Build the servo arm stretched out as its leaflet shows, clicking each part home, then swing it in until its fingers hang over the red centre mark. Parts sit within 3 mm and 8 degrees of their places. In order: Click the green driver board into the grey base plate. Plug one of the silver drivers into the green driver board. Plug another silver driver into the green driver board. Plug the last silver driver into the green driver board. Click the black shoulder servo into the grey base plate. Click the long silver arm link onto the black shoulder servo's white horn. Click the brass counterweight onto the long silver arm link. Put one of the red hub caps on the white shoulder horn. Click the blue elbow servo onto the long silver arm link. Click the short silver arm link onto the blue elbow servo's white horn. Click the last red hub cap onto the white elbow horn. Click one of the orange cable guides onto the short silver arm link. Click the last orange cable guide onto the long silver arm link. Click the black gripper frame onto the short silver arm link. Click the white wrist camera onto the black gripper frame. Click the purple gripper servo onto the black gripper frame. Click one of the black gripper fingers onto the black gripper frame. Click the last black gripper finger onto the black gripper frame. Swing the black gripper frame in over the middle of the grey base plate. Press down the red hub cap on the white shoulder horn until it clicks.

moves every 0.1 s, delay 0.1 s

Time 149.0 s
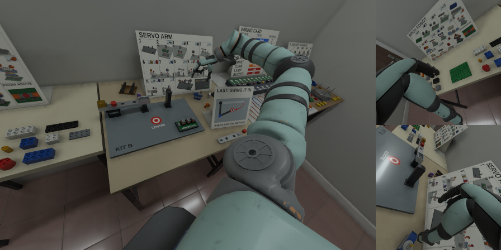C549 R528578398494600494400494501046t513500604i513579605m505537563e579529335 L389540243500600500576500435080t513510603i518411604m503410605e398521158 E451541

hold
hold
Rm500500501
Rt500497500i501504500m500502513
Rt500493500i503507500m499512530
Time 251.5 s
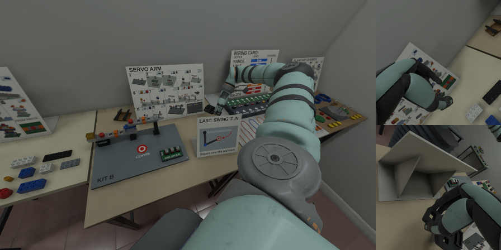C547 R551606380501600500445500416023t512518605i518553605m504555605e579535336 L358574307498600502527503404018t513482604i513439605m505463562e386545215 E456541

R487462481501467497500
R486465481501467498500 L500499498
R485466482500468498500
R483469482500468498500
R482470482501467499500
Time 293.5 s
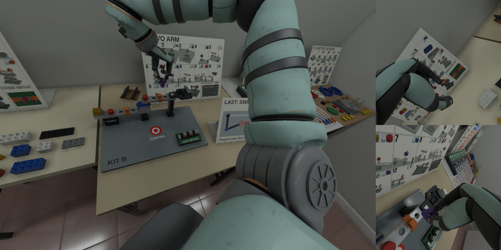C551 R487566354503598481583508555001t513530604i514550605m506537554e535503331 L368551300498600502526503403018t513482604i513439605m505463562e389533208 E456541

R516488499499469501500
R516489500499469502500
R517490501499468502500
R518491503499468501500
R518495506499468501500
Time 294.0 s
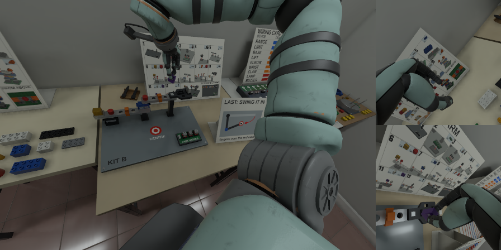C551 R496560355511598485535511593001t513530604i514550605m506537554e555501329 L368551300498600502526503403018t513482604i513439605m505463562e389533209 E456541

R517500509499468501500t502510497m500501499e538521501
R515508509498469501500e535526502
R512515509498470501500
R507517506499473501500
R503517502499478501500
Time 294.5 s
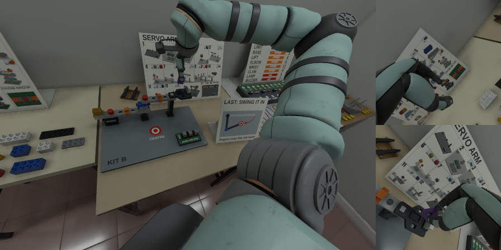C551 R504565360518598491476513596002t514530604i514550605m506538553e575511329 L367551300498600502526503403018t513482604i513439605m505463562e389533209 E456541

R501516499499487500500
R500513499500495500500
R500507499
hold
hold
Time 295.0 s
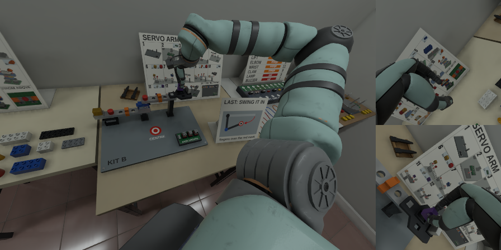C551 R504572360519598493460514590002t514530604i514550605m506538553e579516329 L368551300498600502526503403018t513482604i513439605m505463562e389533209 E456541

hold
hold
R501500499501498500500
R501502499502497499500
R501503498501498499500
R500502498
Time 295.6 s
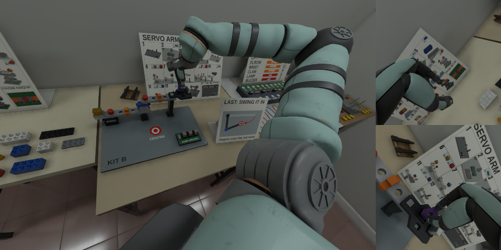C551 R504573360520598495457513589002t514530604i514550605m506538553e580516329 L368551300498600502526503403018t513482604i513439605m505463562e389533209 E456541

R500501499
R501500500
R501499501
R502499501501500500500
R501500499505500500500
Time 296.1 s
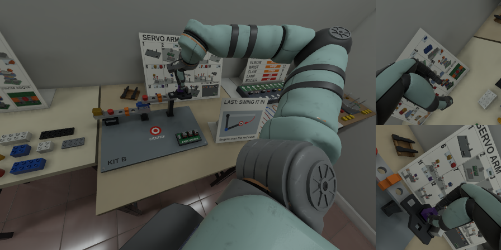C551 R504575361520598495457513589002t514530604i514550605m506538553e579516329 L368551300498600502526503403018t513482604i513439605m505463562e389533209 E456541

R500500496509501499500
R500501494512501498500
R499502494513501498500
R499501495511501499500
R500499496508500499500
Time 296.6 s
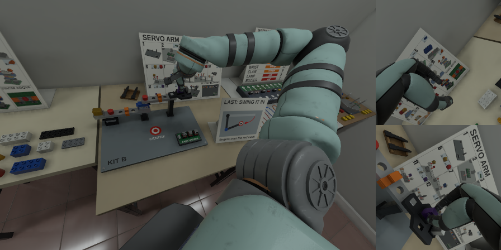C551 R504576360522597514459497591002t514530604i514549605m506538553e578516329 L367551300498600502526503403018t513482604i513439605m505463562e389533209 E456541

R500498497
R500498498
hold
hold
R501501499499500499500
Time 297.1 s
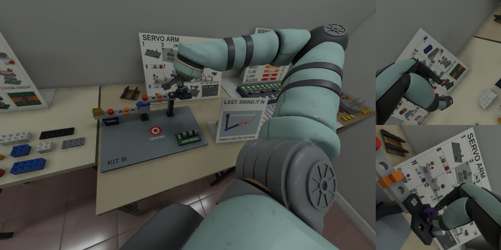C551 R504576359522596518458492591002t514530604i514550605m506538553e577516330 L368551300498600502526503403018t513482604i513439605m505463562e389533209 E456541

R501503500498499498500
R500503500
R500503499
R501503499
hold
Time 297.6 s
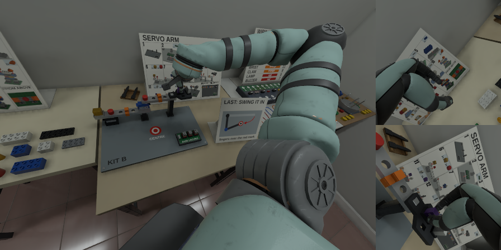C551 R504577360524596517457494590001t513530604i514550605m506538553e576516331 L367551300498600502526503403018t513482604i513439605m505463562e389533209 E456541

R501500500
R501498500
R501497499
R501496499
R501496499
hold
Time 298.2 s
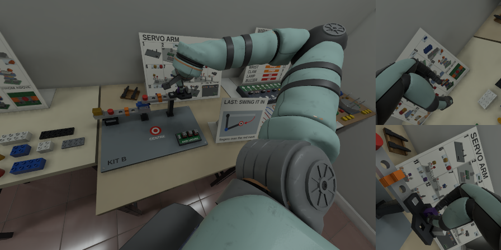C551 R504576359524596517457495590002t514530604i514550605m506538553e577516330 L367551300498600502526503403018t513482604i513439605m505463562e389533209 E456541

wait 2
Rt500507498i501492497
Rt500502499i500497499
Rt500499500i500501500
Rt500499500i500501500
Rt500499500i500502500
Rt500498500i500502500
Rt500494500i500506500m500499501
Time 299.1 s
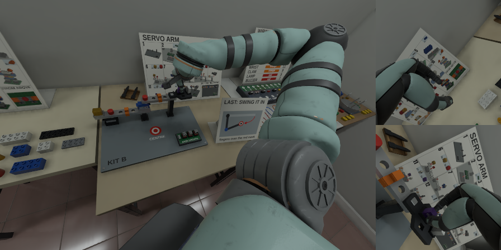C551 R504576360524596517457495590005t514528604i514552605m506538553e577516330 L368551300498600502526503403018t513482604i513439605m505463562e389533209 E456541

Rt499495500i499505500m500499504
Rt499496500m500500505
Rt499498500m500500505
R500496499t499499500m499500505
R500485499m499500502
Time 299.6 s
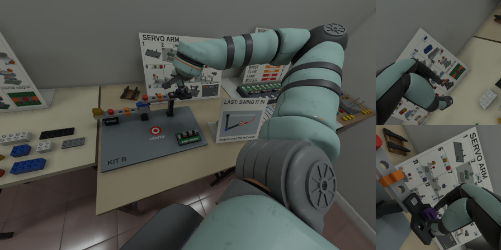C551 R504576360524596517457495590013t514522604i513557605m506538558e577516330 L368551300498600502526503403018t513482604i513439605m505463562e389533209 E456541

R501472499m500500502
R501459498
R500449498e500488494
R500449499m500500501e498486494
R500455499
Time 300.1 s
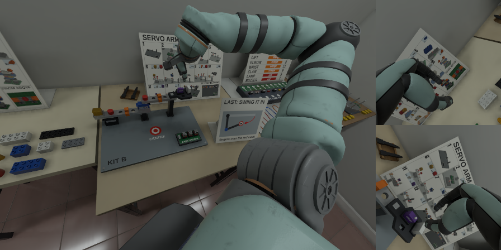C551 R504559359524596517457495590013t513522605i513557606m506537561e579513327 L368551300498600502526503403018t513482604i513439605m505463562e389533209 E456541

R501467499
R501477499m500499501
R500487499
hold
hold
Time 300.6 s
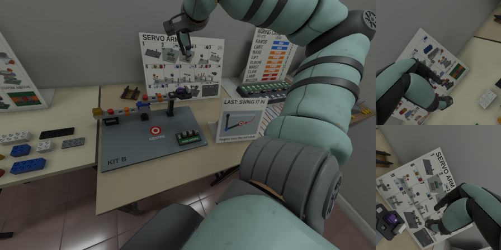C551 R504543359524596517457495590013t513522605i513557606m506536562e579509326 L368551300498600502526503403018t513482604i513439605m505463562e389533209 E456541

R501499499
B500500499
B498499493
B495498480
B492496466
B489494454
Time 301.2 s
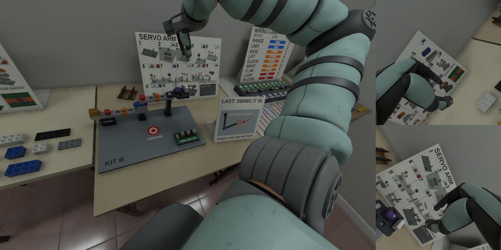C551 R505543359524596517458495590013t513522605i513557606m506536562e580509325 L368552300498600502526503403018t513482604i513439605m505463562e390533209 E456541

B487493443
B485492435
B483491430
B482491428
B483492430
